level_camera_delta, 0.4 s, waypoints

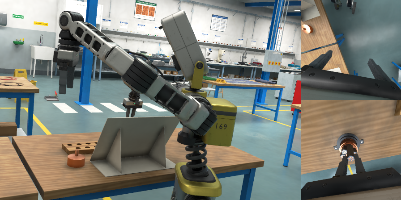R -69 494 1989, -11 98 18, -86 0 -51, 22. L -251 189 1069, 0 100 0, 5 0 -100, 110. Base. Camera 637, 2 18 98, 99 -12 0

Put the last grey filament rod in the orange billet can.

R502530500499499500478 L500500499 B500500500
